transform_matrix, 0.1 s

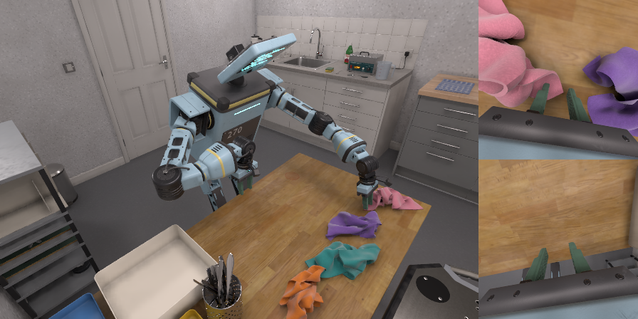R 315 -202 943, 0 0 -100, -1 -100 0, 42. L 686 238 783, 22 -1 -97, -4 -100 0, 35. Base. Camera 931 -813 1651, -61 58 -54, 71 71 -4
right matrix: 1.000 -0.007 0.000 0.315 -0.007 -1.000 0.001 -0.202 0.000 -0.001 -1.000 0.943; gripper: 0.042
left matrix: 0.974 -0.043 0.224 0.686 -0.043 -0.999 -0.008 0.238 0.224 -0.002 -0.975 0.783; gripper: 0.035
base: 0.000 0.000 0.000

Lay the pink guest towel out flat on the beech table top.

left matrix: 0.974 -0.043 0.222 0.686 -0.042 -0.999 -0.008 0.239 0.222 -0.002 -0.975 0.785; gripper: 0.043
